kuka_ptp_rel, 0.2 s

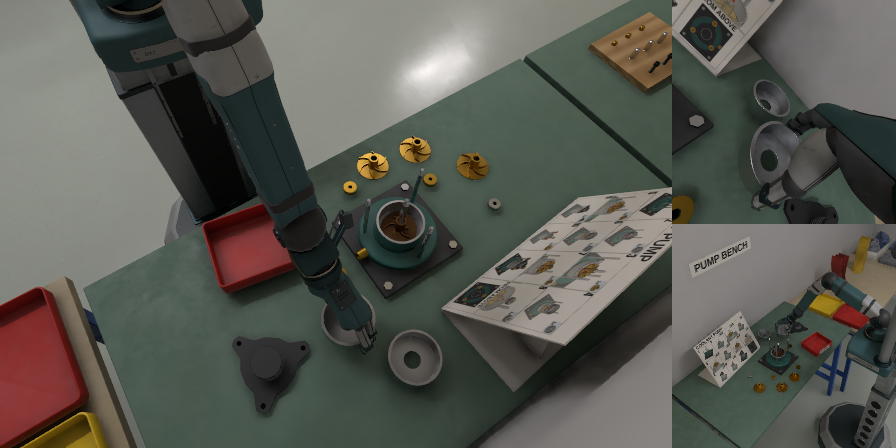R joints -6 61 91 -9 -3, 680 82 67, 0 -3 -100, 99 15 -1, 92, tips 15 -8 123, 22 99 125, 4 99 125. Torso joints 810. Base. Camera 841 -34 837, -39 22 -89, 48 88 0

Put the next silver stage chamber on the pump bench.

PTP_REL {A1 0.37, A2 3.23, A3 -2.27, A4 -1.01, A5 0.40}
GRIP(76.8)
